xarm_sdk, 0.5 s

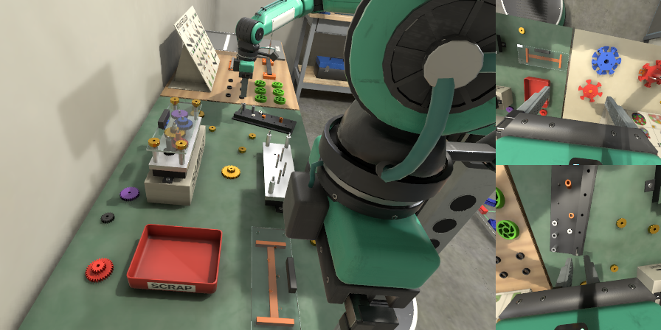R 509 -328 116, 0 0 -100, -1 100 0, 22. L 435 521 320, 0 0 -100, 0 100 0, 110. Base. Camera 519 657 552, -5 -79 -62, -99 -2 10
right.set_servo_cartesian([509.2, -328.1, 115.6, -179.9, -0.1, -179.6])
right.set_gripper_position(169)
left.set_servo_cartesian([435.0, 521.0, 320.3, -179.9, -0.1, 180.0])
left.set_gripper_position(850)
base.move(0.0, 0.0, 0.0)

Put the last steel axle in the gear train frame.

right.set_servo_cartesian([509.9, -330.8, 60.1, -179.7, 0.0, -179.5])
left.set_servo_cartesian([435.0, 521.1, 320.3, -179.9, -0.1, 180.0])
